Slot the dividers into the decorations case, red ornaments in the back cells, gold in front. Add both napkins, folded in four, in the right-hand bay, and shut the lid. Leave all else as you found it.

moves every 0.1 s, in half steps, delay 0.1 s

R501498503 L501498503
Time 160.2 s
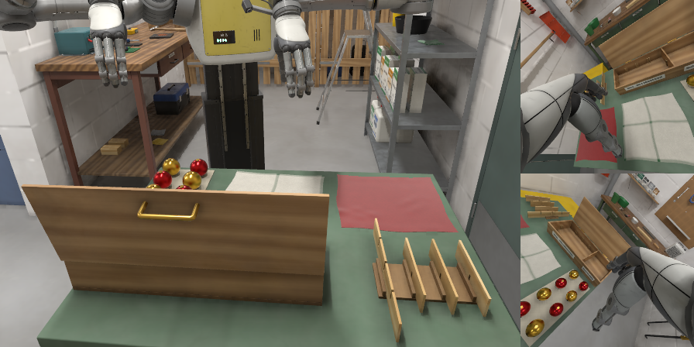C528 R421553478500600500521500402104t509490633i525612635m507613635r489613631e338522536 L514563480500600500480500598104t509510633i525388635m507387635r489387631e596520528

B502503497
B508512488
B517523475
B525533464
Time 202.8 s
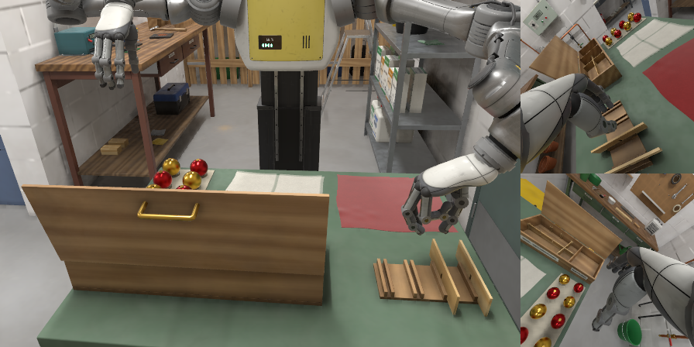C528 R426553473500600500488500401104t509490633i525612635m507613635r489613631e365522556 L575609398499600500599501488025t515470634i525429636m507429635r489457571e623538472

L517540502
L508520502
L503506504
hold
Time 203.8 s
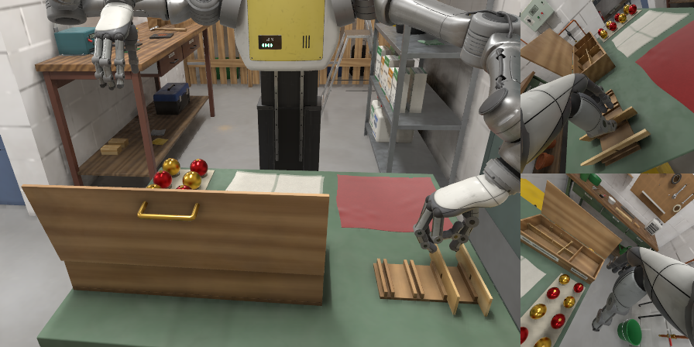C528 R425553473500600500488500401104t509490633i525612635m507613635r489613631e365522556 L579616397500600499599500488023t515469634i525430636m507430635r489457571e621541472

hold
hold
L501506503t500499500
L501516503t500498500i500502500m500501500
L500526500502502501500t500496499i500502499
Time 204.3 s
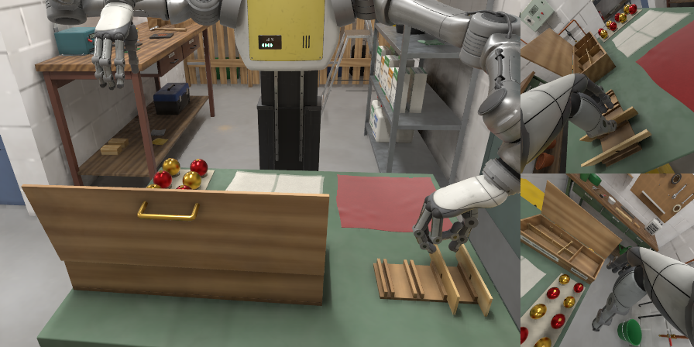C528 R425553473500600500488500401104t509490633i525612635m507613635r489613631e365522556 L578617397500600500599500488023t515469634i525430636m507430635r489457571e620542472

L500528500t501491498i500505499m499504499r500499498
L498526499t500499500i500501500m500502500r500500501
L500518500t500496499i500502500m500502499r500499500
Lt499504501i500499501m500500501r500500502
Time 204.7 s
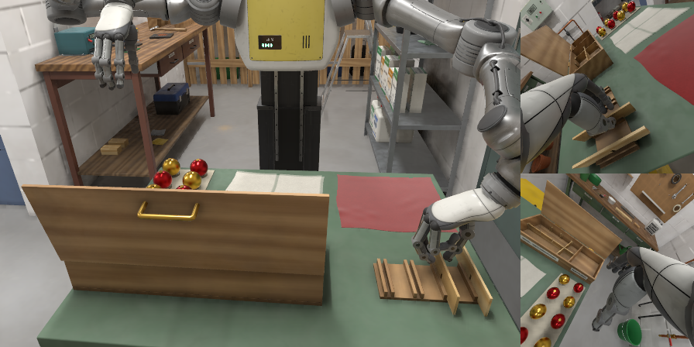C528 R425553473500600500488500401104t509490633i525612635m507613635r489613631e365522556 L578622396500600501599500487014t516463633i525433635m507433635r489456570e616545471

hold
Lt500502501i500501500m500500501
Lt501496501i500505500m500504500
Lt501495500i500506500m500505500
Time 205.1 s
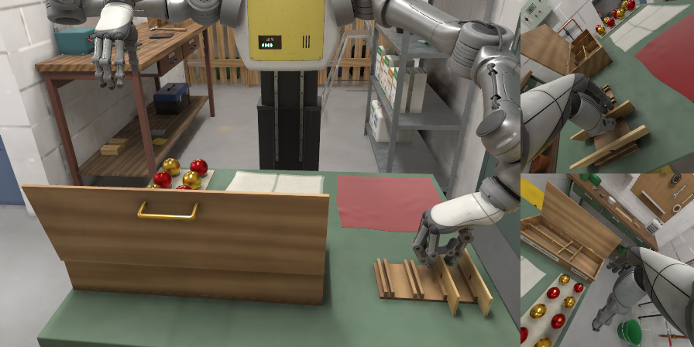C528 R425553473500600500488500401104t509490633i525612635m507613635r489613631e365522556 L578623396500600500599500487017t516466634i525433636m507433636r489456572e616546471

Lt501495500i500505500m500505500
L500498504t501494500i500506500m500505500
Li500506500m500506500
Lt501495500i500506500m500506500
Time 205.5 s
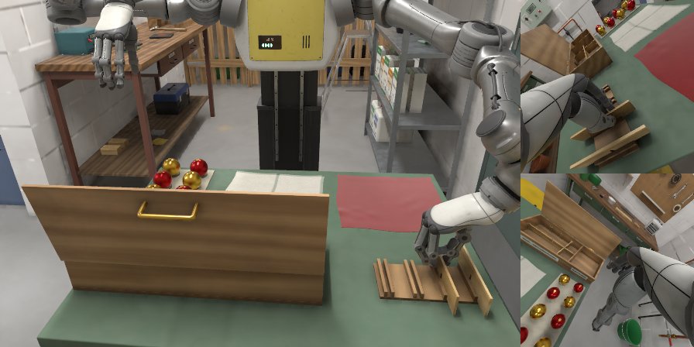C528 R425553473500600500488500401104t509490633i525612635m507613635r489613631e365522556 L578623396500600500599500487005t517460635i526439636m507438636r489456572e616546471

Lt500498499i500503499m500501499
Lt501489496i499505497m500503497r500500498
Lt502480492i498508496m499506496r500500497
Lt503475490i497511495m499510495r500500497
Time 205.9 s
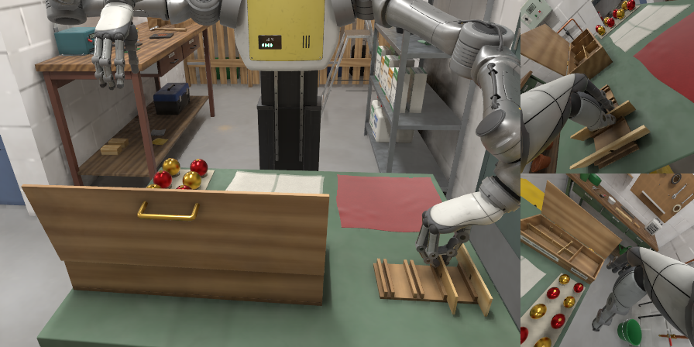C528 R425553473500600500488500401104t509490633i525612635m507613635r489613631e365522556 L578623396500600500599500487000t517458634i526442636m507441635r489456571e616546471

Lt502477490i497512495r500500497
Lt502478491r500500497
Lt502478491r500500497
Lt502479491r500500497
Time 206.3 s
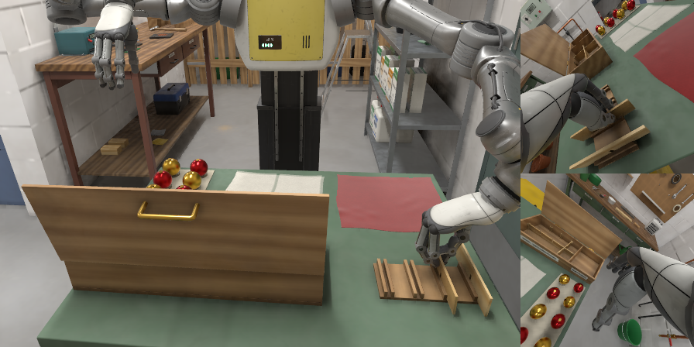C528 R425553473500600500488500401104t509490633i525612635m507613635r489613631e365522556 L578623396500600500599500487000t517457634i527442636m507442635r489456567e616546471

Lt502478491r500499497
Lt502478491r500499497
L501494503t502478491r500499497
L501478503t502478491r500499497
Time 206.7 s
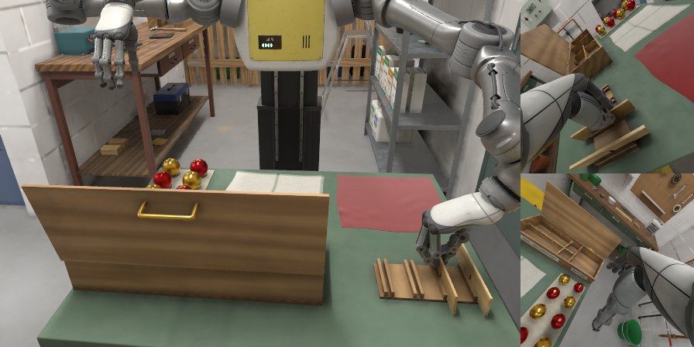C528 R425553473500600500488500401104t509490633i525612635m507613635r489613631e365522556 L578623396500600500599500487000t517457634i527442636m507442635r489455563e616546471

L501458503t502478491
L501436503t502478491r500499499e511464496
L500422504t502478491r500499499e513456495
L496420505t502478491
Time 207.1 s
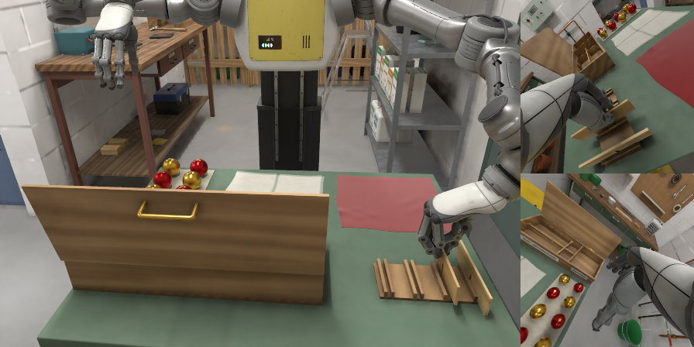C528 R425553473500600500488500401104t509490633i525612635m507613635r489613631e365522556 L578614396500600500599500487000t517457634i527442636m507442635r489454561e620538471

L486428506t502478491i496513495
L467448509t502478491
L444470511t502478491
L426488515501498503500t502478491m499509496e483496490
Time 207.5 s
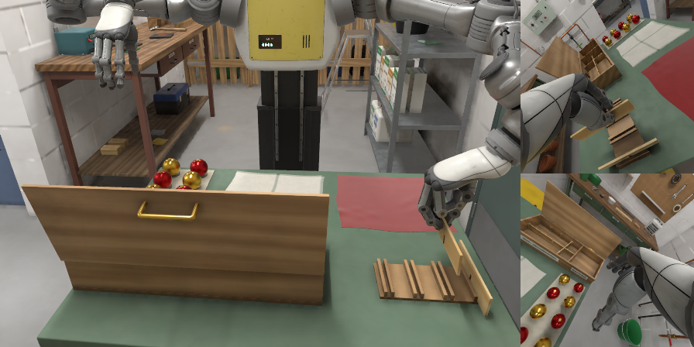C528 R425553473500600500488500401104t509490633i525612635m507613635r489613631e365522556 L573601397500600500599500487000t517457634i526442636m507442635r489454560e622533472

L419496516t502478491e477498487
L419498516501498503500t502478491e473502487
L419498516501498503500t502478491e472506489
L419498516500498504500t502478491e472504489
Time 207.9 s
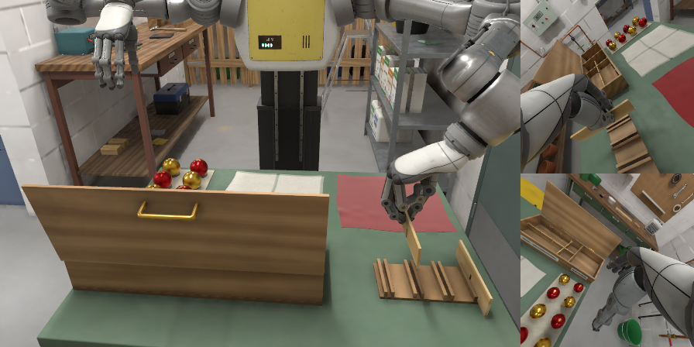C528 R425553473500600500488500401104t509490633i525612635m507613635r489613631e365522556 L556600400499600501599501489000t517457634i526442636m506442635r489454560e619533470

L418498518500498504500t502478491
L419498516t502478491
L419498516499498502500t502478491
L419498516499496502500t502478491
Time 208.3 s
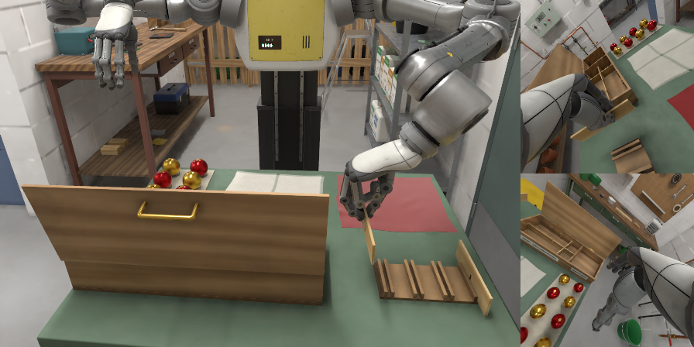C528 R425553473500600500488500401104t509490633i525612635m507613635r489613631e365522556 L539600403497600501599503490000t517457634i526442636m506442635r489454560e612533467

L419498516t502478491e458502486
L419498516498498504500t502478491e454502485
L419498516500498504500t502478491e451500485
L419498516t502478491
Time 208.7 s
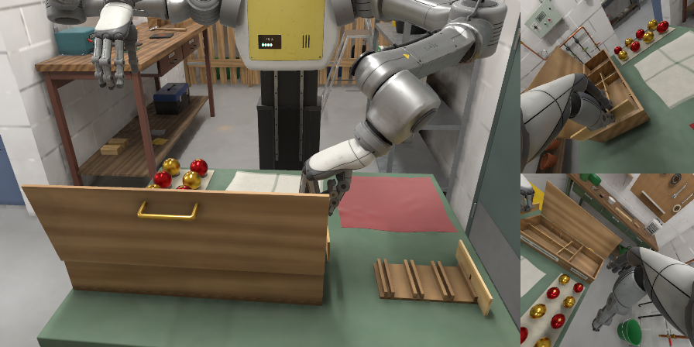C528 R425553473500600500488500401104t509490633i525612635m507613635r489613631e365522556 L521600406496600501600504492000t517457634i526442636m506442635r489454560e604533464

L419498516499498502500t501478491
L419498516498498504500t501478491
L421500517t501478491
L422502515499498502500t501478491e436504489
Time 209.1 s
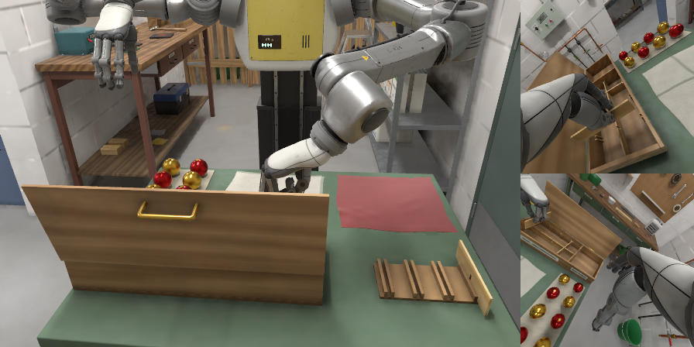C528 R425553473500600500488500401104t509490633i525612635m507613635r489613631e365522556 L506601409495600502600505493000t517457634i526442636m506442635r489454560e596534462

L426508515499498502500t501478491e437506492
L444514511t501478491e450514498
L463518507t501478491e462516501
L485512504t501478491
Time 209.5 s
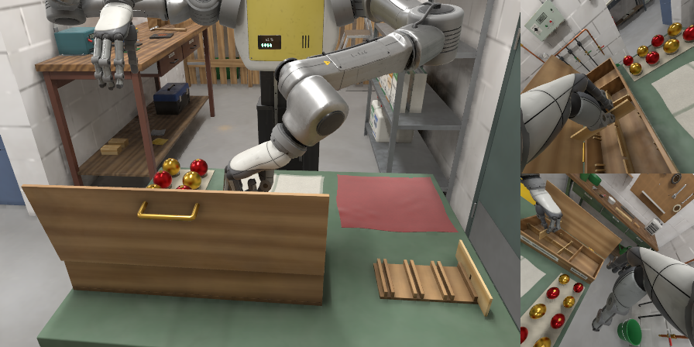C528 R425553473500600500488500401104t509490633i525612635m507613635r489613631e365522556 L490603411494600502600506494000t517457634i526442636m506442635r489454560e584535461

Lt501478491
Lt501478491
Lt501478491
Lt501478491
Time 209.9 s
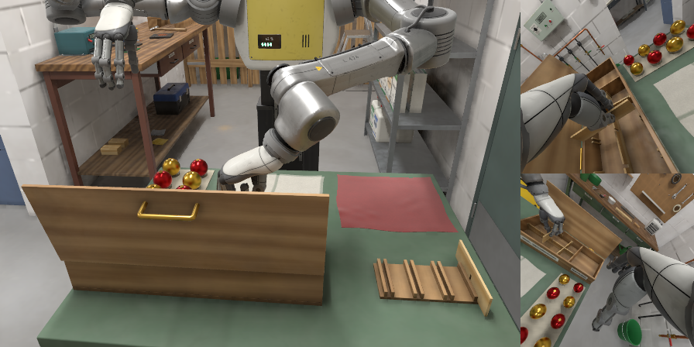C528 R425553473500600500488500401104t509490633i525612635m507613635r489613631e365522556 L488604411494600501600506495000t517457634i526442636m506442635r489454560e582536461

Lt501478491
Lt501479491
Lt501479491
Lt501478491
Lt501478491m500508496
Lt501478491
Lt500478491
L504498502499502502500t500478491
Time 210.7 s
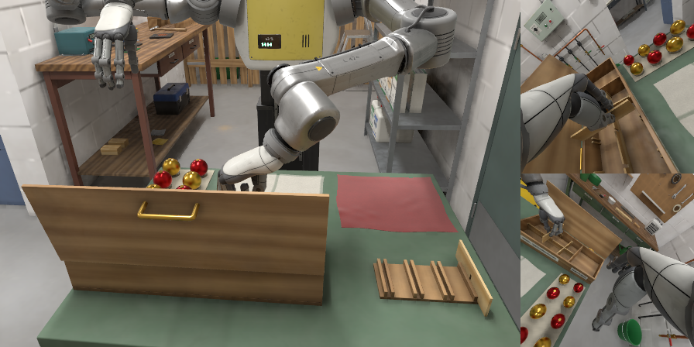C528 R425553473500600500488500401104t509490633i525612635m507613635r489613631e365522556 L488604411494600501600506494000t517457634i526442636m507442635r489454560e582536461

L505500503499506502500t500478491
L505502503499510502500t500478491
L504504502498512504500t500478491
Lt500478491
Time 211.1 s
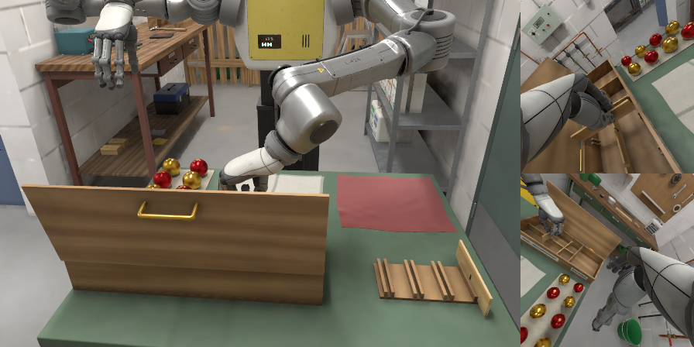C528 R425553473500600500488500401104t509490633i525612635m507613635r489613631e365522556 L488605411492600501599508489000t517457634i526442636m507442635r489454560e582537461

L504500502500504500500t500478491
Lt500478491
L503498504500500500500t500478491
Lt500478491
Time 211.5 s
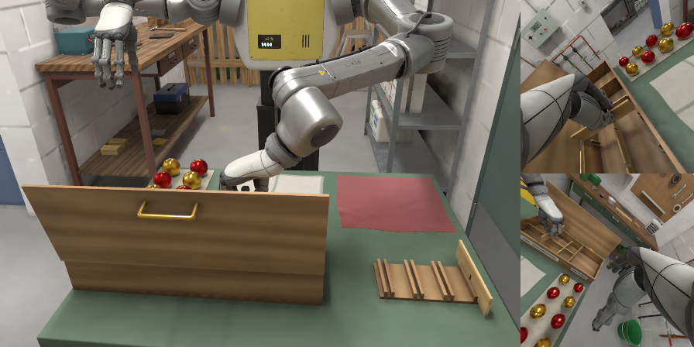C528 R425553473500600500488500401104t509490633i525612635m507613635r489613631e365522556 L488606411492600501599508486000t517457634i526442636m507442635r489454560e581539461

Lt500478491
L504500502t500478491
L504504502t500478491
L503508504t500478491
L503514504t500478491
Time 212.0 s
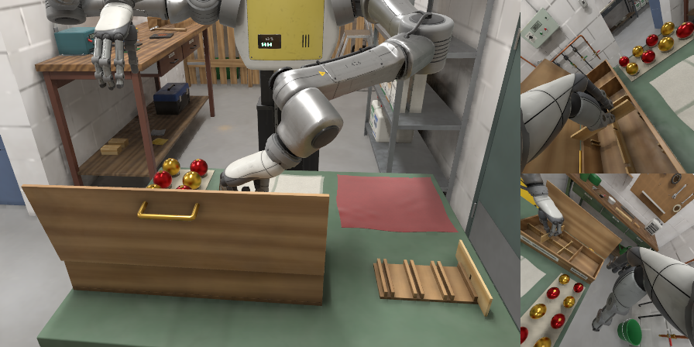C528 R425553473500600500488500401104t509490633i525612635m507613635r489613631e365522556 L488606411492600501599508487000t517457634i526442636m507442635r489454560e581539461

L501518503t500478491
L501518503t500478491
L502514501t500478491
L504510502t500479491
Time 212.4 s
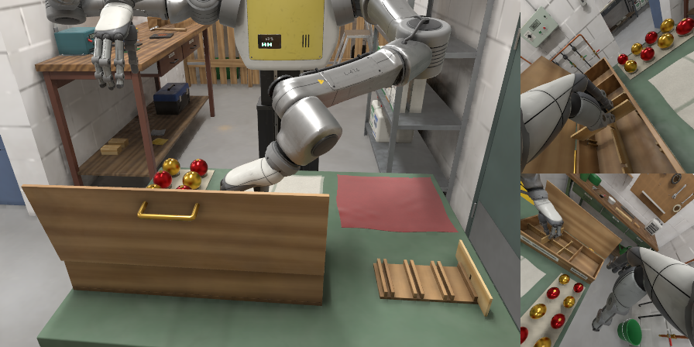C528 R425553473500600500488500401104t509490633i525612635m507613635r489613631e365522556 L488610411492600501599508487000t517457634i526442636m507442635r489454560e580542462

L503506504t500479491
Lt500478491
L503498504500498500500t500478491
Lt500478491
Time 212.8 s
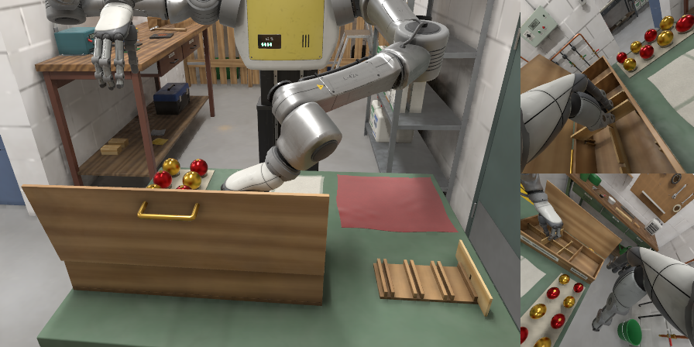C528 R425553473500600500488500401104t509490633i525612635m507613635r489613631e365522556 L488612411492600501599508487000t517457634i526443636m507442635r489454560e580543462

Lt500478491
Lt500478491
L502500501t500478491
L501504503497500501500t500478491
L503508504t500478491
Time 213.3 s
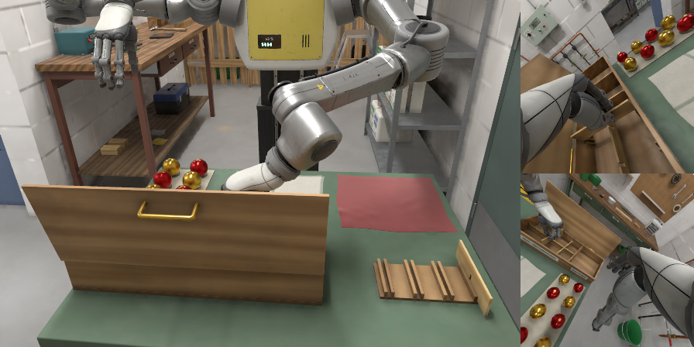C528 R425553473500600500488500401104t509490633i525612635m507613635r489613631e365522556 L488612411492600501599508487000t517457634i526442636m507442635r489454560e580543462

L503510504t500478491
L504510502t500478491
L501508503t500479491
L501508503t500479491
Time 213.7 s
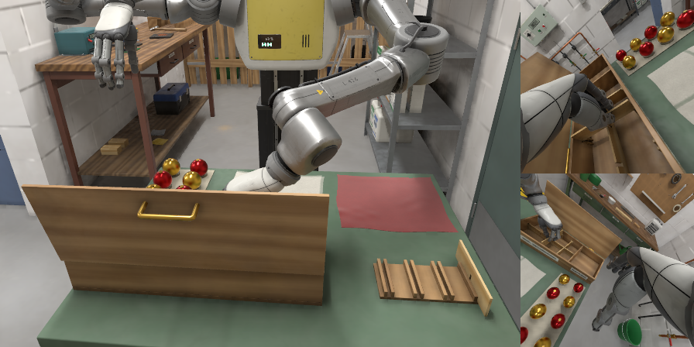C528 R425553473500600500488500401104t509490633i525612635m507613635r489613631e365522556 L488615411492600500599508487000t517457634i526443636m507442635r489454560e580545462

L501508503t500478491
L503508504t500478491
L504508502t500478491
L504510502t500479491
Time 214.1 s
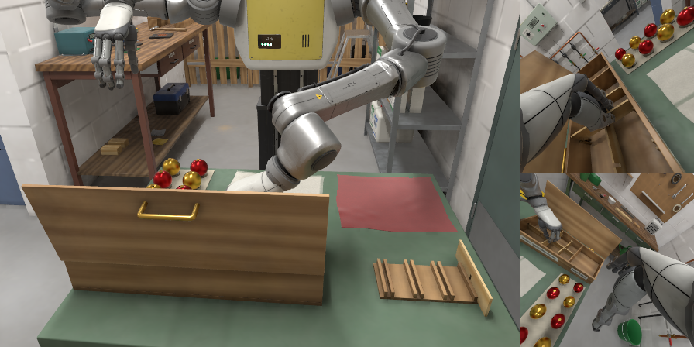C528 R425553473500600500488500401104t509490633i525612635m507613635r489613631e365522556 L488617411492600500599508487000t517457634i526443636m507442635r489454560e579546463

L503510504t500479491
L501510503t500478491
L503510504t500479491
L501498503t500479491
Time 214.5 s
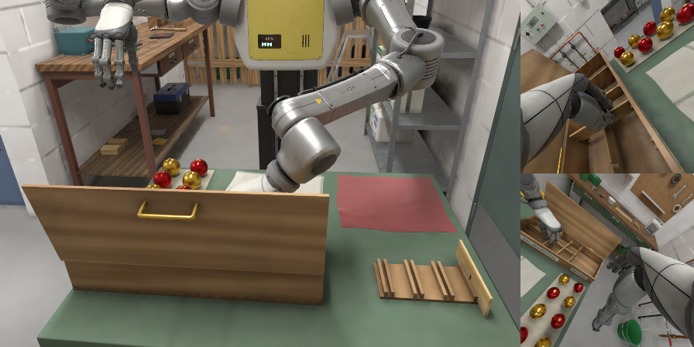C528 R425553474500600500488500401104t509490633i525612635m507613635r489613631e365522556 L488619411492600500599508487000t517457634i526443636m507442635r489454560e578547463

L502496501t500479491
Lt500479491
Lt500479491
Lt500479491
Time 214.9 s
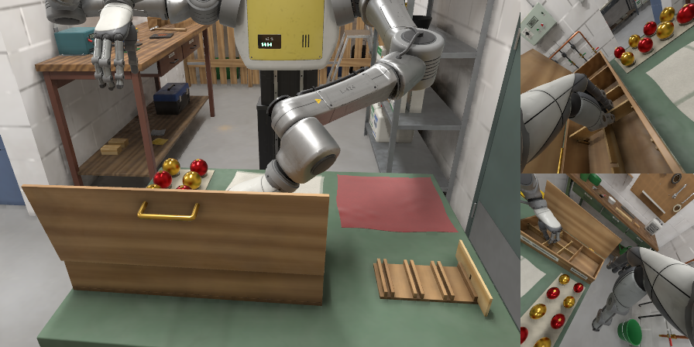C528 R425553473500600500488500401104t509490633i525612635m507613635r489613631e365522556 L488618411492600500599508487000t517457634i526443636m507442635r489454560e578547463

Lt500479491
L504498502t500479491
Lt500479491
L505496503503500499500t500479491
L505494503t500479491
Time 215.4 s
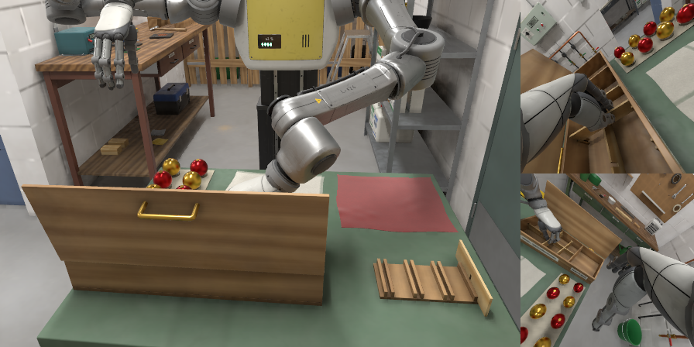C528 R425553473500600500488500401104t509490633i525612635m507613635r489613631e365522556 L488618411492600500599508487000t517457634i526443636m507442635r489454560e578547463

L504494502502500501500t500479491
L505494503502502501500t500479491
L505496503t500479491
Lt500479491
